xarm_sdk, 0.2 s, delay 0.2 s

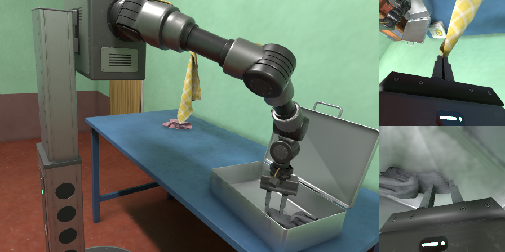R 438 -527 34, 0 0 -100, -64 77 0, 34. L 474 99 506, 46 -61 -65, 64 73 -24, 2. Base. Camera -268 -1038 541, 54 79 -29, 84 -54 8
right.set_servo_cartesian([438.3, -526.7, 33.8, -179.9, 0.0, -140.3])
right.set_gripper_position(263)
left.set_servo_cartesian([474.2, 99.1, 505.8, -160.0, 46.4, 153.5])
left.set_gripper_position(17)
base.move(0.0, 0.0, 0.0)

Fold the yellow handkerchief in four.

right.set_servo_cartesian([437.8, -526.0, 25.6, -179.8, 0.0, -139.9])
right.set_gripper_position(340)
left.set_servo_cartesian([474.2, 99.2, 505.8, -160.0, 46.4, 153.5])
left.set_gripper_position(39)
